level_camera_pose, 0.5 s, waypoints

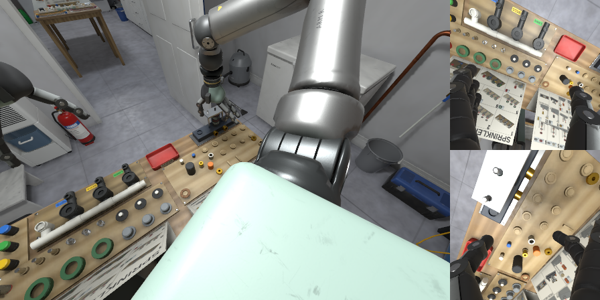R -45 455 539, -1 100 0, 96 1 -29, 86, tips 0 -56 145, 23 98 133, 0 48 146, -23 102 129. L -387 259 250, 0 100 0, 54 0 84, 126, tips 0 76 145, 23 -74 147, 0 -74 147, -23 -74 147. Camera 622, 0 79 62, 100 0 0
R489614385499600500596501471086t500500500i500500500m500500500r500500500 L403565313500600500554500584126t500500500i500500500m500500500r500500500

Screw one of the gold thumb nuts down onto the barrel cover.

R491618370500600500600500505054t500515499i500504497m500480500r500501500
